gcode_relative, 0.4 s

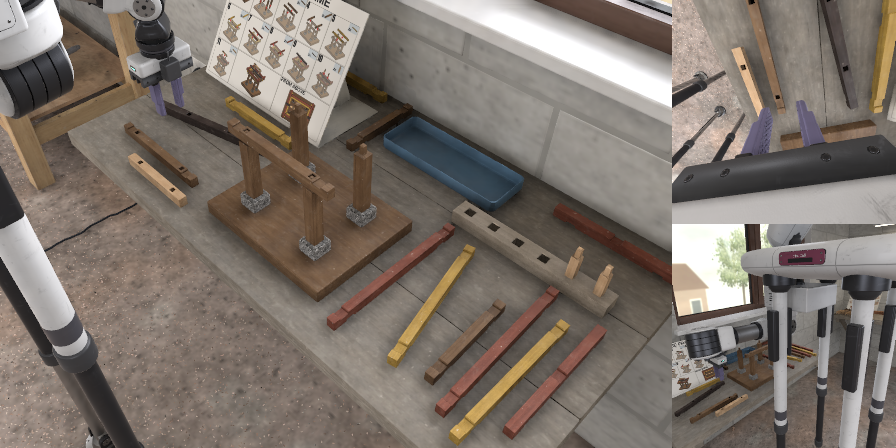R 528 173 157, 0 0 -100, 100 0 0, 32. Base. Camera 15 -839 925, 48 51 -72, 72 -70 -1

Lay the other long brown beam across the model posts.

G91 G1 X-19.0 Y27.0 Z-65.0
